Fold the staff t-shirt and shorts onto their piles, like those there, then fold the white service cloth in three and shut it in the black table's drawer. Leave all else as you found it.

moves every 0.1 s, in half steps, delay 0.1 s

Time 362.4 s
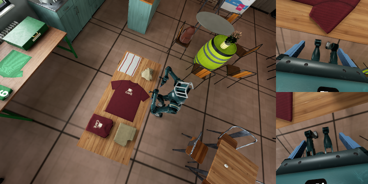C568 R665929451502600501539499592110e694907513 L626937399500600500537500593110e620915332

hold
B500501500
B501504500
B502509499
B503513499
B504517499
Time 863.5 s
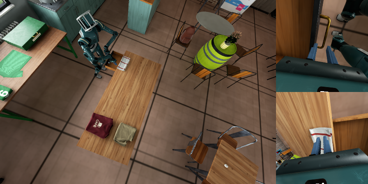C568 R472958548546587483419549532010e397880509 L424988619507600499407507536031e459910679

R518486502 L550418496495500490492
R517488504500500500496 L562424496496500488500
R517488504 L567430495498500489500
R515488502 L568440494496500491500
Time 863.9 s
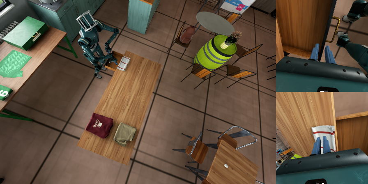C568 R475955548546587483419549532008e399879510 L436970618515599495408516536021e464898683

R515486502 L568450494496500488496
R517486504 L570458495496500488500
R517486504 L571462493496500488497
R517488504500500500503 L573464490495500490500e504464517
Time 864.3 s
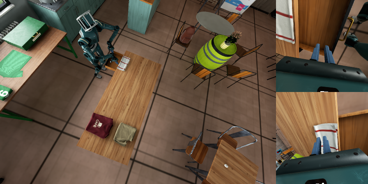C568 R479952549546587483419549532008e401878512 L451960617523597492410524535014e466889688

R518486502500500500503 L577464487495500490500
R515488502500500500503 L580466487496500488500
R515488502500500500496 L581470488496500488496
R517488504 L587470486496500488500
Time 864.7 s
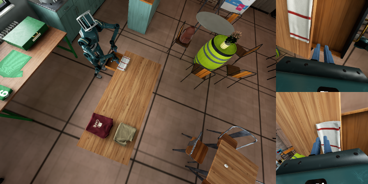C568 R482950549546587483419549532012e403876513 L465953614530595489412532534014e467882691

R517486504 L589474483496500488500
R517486504 L594476479496500488500
R518488502 L596480480495500490500e503486488
R516488501 L598484480495500490500
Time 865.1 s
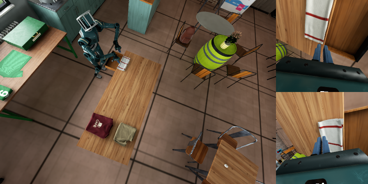C568 R486947550546587483419549532005e404875515 L488947610539591486415541533010e467880692

R515488502 L599488478496502488497
R512488503 L586492481498502489504
R511492502 L564496486495500492500
L534498491
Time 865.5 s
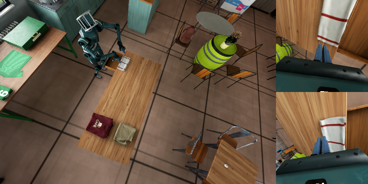C568 R489944551546587483419549532005e406874516 L507944606545588484419548533004e468878688

L512500496499500497500
hold
hold
R500500500
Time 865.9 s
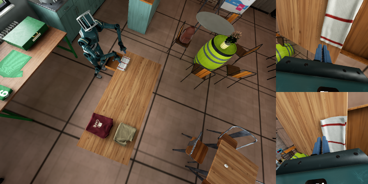C568 R489944551546587483419549532005e406874517 L510944605547587483419550532004e468879686

hold
L499502502
R499500502
hold
L499500502
hold
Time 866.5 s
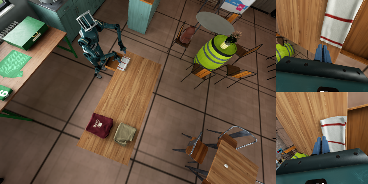C568 R489944551546587483419549532005e406874517 L510944605547587483419550532004e468879686

L500500500
R500502500 L500502500
R500510500e500506500 L500510500e501504498
R500524500e500518500 L500522500e501518498
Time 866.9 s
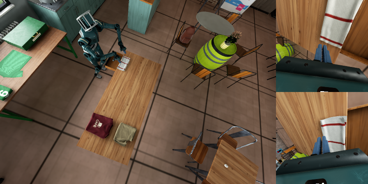C568 R489944551546587483419549532005e406874517 L510945606547587483419550532004e468879687

R500536500e498534499 L499534497e500534500
R500544500e498544499 L500546500e500544500
R499554497e500550500 L500556500e500550500
R501556498e500550500 L500556500e500552500
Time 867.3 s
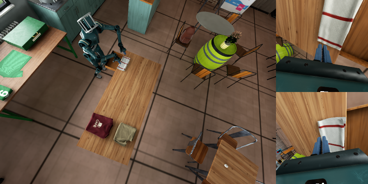C568 R489953551546587484419549532005e407881517 L510953606547587483419550532004e468886686

R500552500e500550500 L500552500e500550500
R499544502e498546499 L500544500e500546500
R500542500e498542499 L500540500e500542500
R500540500e500540500 L500538500e500540500
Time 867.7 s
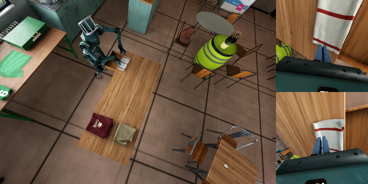C568 R489964551546587484419549532005e407892517 L510964606547587483419550532004e468897686

R500540500e498540499 L500540500e500540500
R500538500e498538499 L500540500e500540500
R500538500e498536499 L500538500e500538500
R500536500e498536499 L500536500e500536500
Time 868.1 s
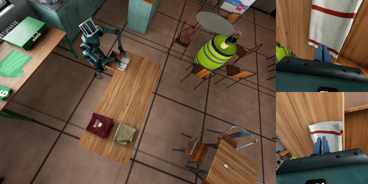C568 R489973551546587484419549532005e407901517 L510973606547587483419550532004e468905686

R500536500e498536499 L500534500e500534500
R500532500e498532499 L500532500e500534500
R500526500e498528499 L500526500e501530498
Re498518499 L500514500e501518503
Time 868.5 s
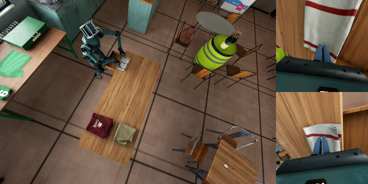C568 R489980551546587484419549532005e407908517 L510980606547587483419550532004e468913686

hold
hold
hold
hold
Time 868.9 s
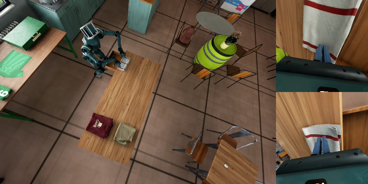C568 R489981551546587483419549532005e406910517 L510981606547587483419550532004e468915686

R500506500 L501506503500498500500
R500510500 L501508506
R501512498 L502508508499498502500
R501510498501500498500 L502506508497498501500
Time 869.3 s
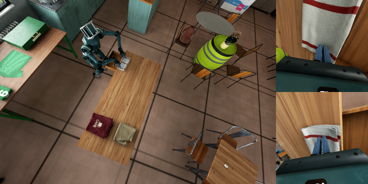C568 R489982551546587483419549532005e406911517 L510982606547587483419550531004e468916687

L500504504
L499502502
hold
hold
hold
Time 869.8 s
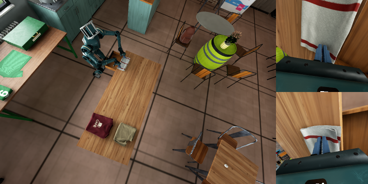C568 R489983551547587484419549532005e406912517 L510983607547587483419550530004e468916688

R500502500 L500502500
R500504500 L500504500
R500504500 L500504500
R500504500 L500504500
R500506500 L500506500
hold
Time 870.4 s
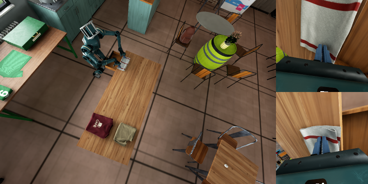C568 R489983551547587484419549532004e406912517 L510983607547587482419550530004e468917688

R498504499 L499506502
R497504501 L497506501
R493506503 L493506503
R491504504 L491506504
R488504504501500503500 L488506504
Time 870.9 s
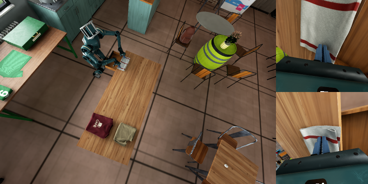C568 R489983551547587484419550532004e406912517 L509983608547586482419550530004e468917688

R488506504 L487506506
R485504505 L486506508
R485504505 L486506508
R485504505 L484506506
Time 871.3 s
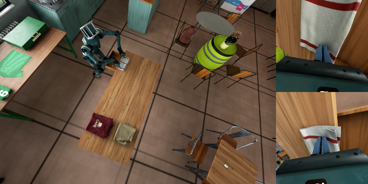C568 R486983552546587484419549532004e405912516 L507983608547586482419551530004e467917690

R485504505 L485506505
R485506505 L485506505
R487504506 L486506508
R485504505 L486506508
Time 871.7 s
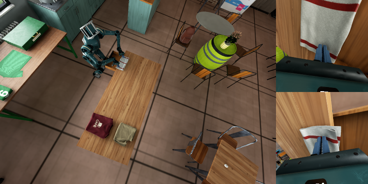C568 R483983553547587484419549532004e404912515 L504983609547586482419551530004e467917691

R485506505 L487506506
R488504504 L487506506
R490504505 L488506504
R491506504 L491506504
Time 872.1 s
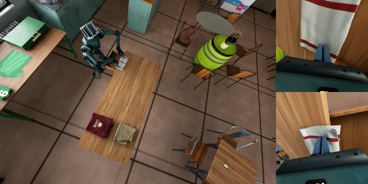C568 R481983554546587484419549532004e403912514 L502983610547586482419551530004e467917692

L493506503
R496504502
hold
hold
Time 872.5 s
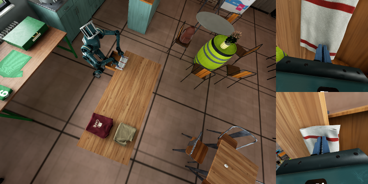C568 R480983554546587484419549532004e403912514 L501983611547586482419551530004e467917693

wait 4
L496506502
R497506501 L495506504
R494504501 L492506505
R493504503 L491506504
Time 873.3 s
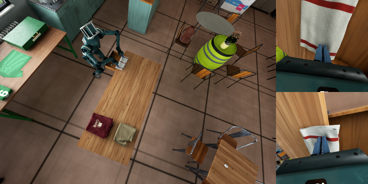C568 R480983554546587484419549532004e403912514 L500983611547586482419551530004e467917693

L491506504
R496506502 L492506505
R494504501 L492506505
hold
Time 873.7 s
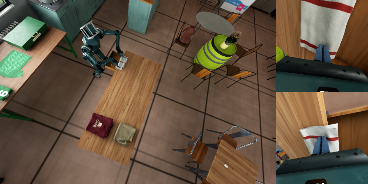C568 R479983555546587484419549532004e403912514 L499983611547586482419550530004e466917694

hold
hold
R496492500499500497500 L499490502499500497500
R491480504497500493511 L498478503499500494511
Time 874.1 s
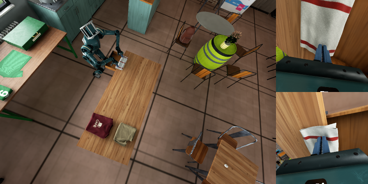C568 R478983555546587484419549532004e403912513 L498984612547586482419550530004e466917694

R481470507494500487500 L492468505495500490500
R472470511492500483522 L483468508492500483525
R462476511491500477500 L467474515491500477500
R454482513490500475527 L457482520493500474527
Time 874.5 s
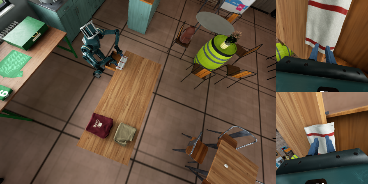C568 R473977556555581480425559529028e400910511 L495977613556580479425560528028e466916698

R453488515490500475500 L454488520491500473500
R458494514490500475536 L456492517490500475536
R464506512490500475500e507516507 L463504517490498475500e495522508
R469516516491500473532e539474532 L471516512491498473532
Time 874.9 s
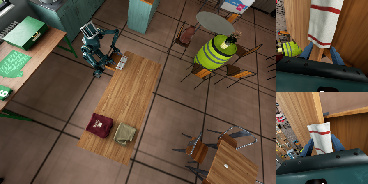C568 R464975559570567475438574524063e398913509 L486975618570566474438575523063e464919703

R477520521494498480500e573422572 L479518508492500479500
R488516504494500484500e577400592 L488518504494502484500
R501510487495502490500e549430572 L500514500496500491500
R514508485e519474533 L510512495498500496500
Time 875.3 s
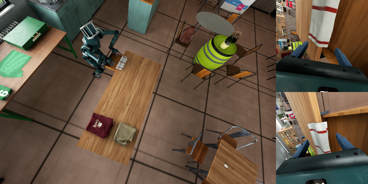C568 R459978562580554472450584519091e410900521 L482978619579554470450584519090e463925703

R522512488498502499500e514488523 L523512491499500497500
R528516489498502499500e518486531 L531516489499500497500
R533516490499500497500e520486536 L534516488499500497500
R531518489e512498522 L532516487499500497500
